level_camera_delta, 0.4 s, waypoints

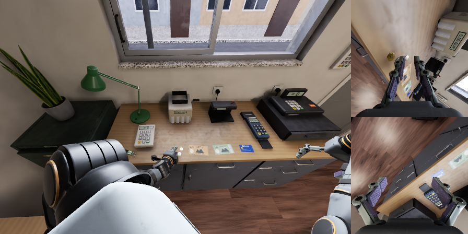R 559 482 201, 0 100 0, -73 0 68, 106. L -2 694 382, 28 61 74, -2 -77 64, 24. Camera 743, 0 71 70, 100 0 0

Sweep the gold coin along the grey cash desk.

R500500500500500500501 L502514487500500500476
